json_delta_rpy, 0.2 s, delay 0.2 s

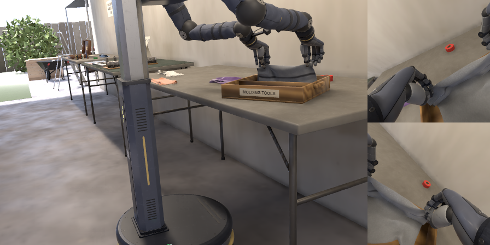R 590 -179 914, 12 15 -98, 84 51 19, 0, tips 16 44 121, 21 58 124, 4 58 124, -12 56 122, -27 57 109. L 490 -8 907, 20 4 -98, -84 -50 -19, 0, tips 15 -43 122, 21 -56 126, 5 -55 124, -12 -51 122, -27 -52 109. Base. Camera -379 -1415 1086, 30 92 -25, 94 -33 -8

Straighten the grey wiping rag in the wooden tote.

{"right": {"position": {"x": 0.6, "y": 0.8, "z": -3.7}}, "left": {"position": {"x": 0.7, "y": 1.2, "z": -3.1}, "rotation": {"roll": -0.1, "pitch": 0.2, "yaw": 0.1}, "index": {"index_x": -0.3, "index_y": 0.9, "index_z": -0.7}}}
